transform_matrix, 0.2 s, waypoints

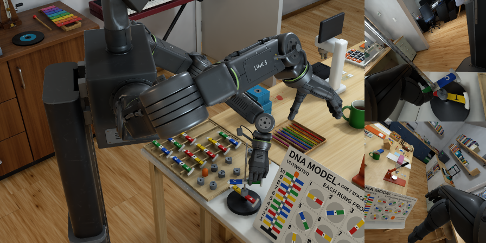R 461 -275 607, 0 0 -100, 100 0 0, 81, tips 13 -10 103, 18 89 104, 3 89 105, -11 90 102, -24 88 86. L 437 59 108, -13 4 -99, 31 95 -1, 4, tips 13 -27 104, 14 -49 105, 6 -38 53, -9 -36 47, -18 -35 43. Base. Camera 28 -1148 1266, 12 80 -58, 98 -18 -4
right matrix: 0.000 1.000 -0.002 0.461 1.000 0.000 0.001 -0.275 0.001 -0.002 -1.000 0.607; gripper: 0.081; thumb: 0.013 -0.010 0.103; index: 0.018 0.089 0.104; middle: 0.003 0.089 0.105; ring: -0.011 0.090 0.102; little: -0.024 0.088 0.086
left matrix: -0.941 0.310 -0.133 0.437 0.308 0.951 0.037 0.059 0.138 -0.006 -0.990 0.108; gripper: 0.004; thumb: 0.013 -0.027 0.104; index: 0.014 -0.049 0.105; middle: 0.006 -0.038 0.053; ring: -0.009 -0.036 0.047; little: -0.018 -0.035 0.043
base: 0.000 0.000 0.000

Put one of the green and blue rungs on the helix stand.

right matrix: -0.001 1.000 -0.002 0.461 1.000 0.001 0.000 -0.275 0.000 -0.002 -1.000 0.607
left matrix: -0.912 0.392 -0.123 0.436 0.388 0.920 0.054 0.058 0.134 0.002 -0.991 0.073; gripper: 0.000; thumb: 0.014 -0.039 0.100; index: 0.015 -0.038 0.101
